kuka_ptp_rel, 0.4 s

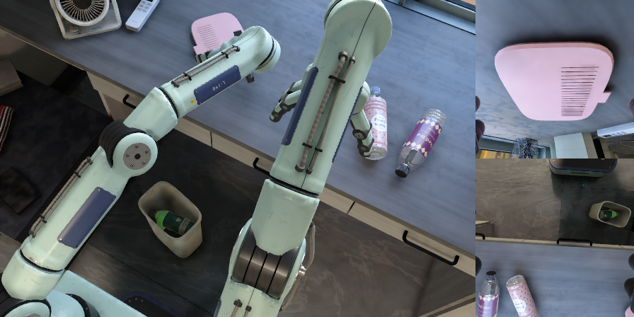R joints -30 42 -30 27 -74 163 -158, 617 -174 1172, 0 0 -100, 0 100 0, 152, tips 0 -92 177, 15 90 178, -15 90 178. L joints -15 68 14 31 -100 92 -37, 891 176 920, 46 50 -74, -77 64 -5, 152, tips 0 92 177, 15 -91 178, -15 -91 178. Torso joints 339. Camera 134 -243 1940, 40 21 -89, 48 -88 1

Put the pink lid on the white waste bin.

R: PTP_REL {A1 0.03, A2 0.03, A3 -0.02, A4 -0.06, A5 -0.05, A6 0.09, A7 -0.10}
L: PTP_REL {A1 0.51, A2 0.38, A3 -0.01, A4 2.01, A5 0.02, A6 -1.57, A7 2.67}
